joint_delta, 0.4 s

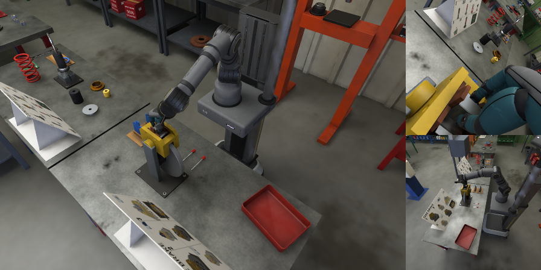R joints -31 26 -23 83 -26 81 107, 504 2 282, 0 0 -100, -1 -100 0, 3, tips 13 30 104, 15 53 105, 5 37 55. Torso joints 530. Base. Camera 904 569 987, -51 -44 -74, -65 76 0

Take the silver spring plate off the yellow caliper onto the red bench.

R496474498426495588455497t503525488i503476489m500501498
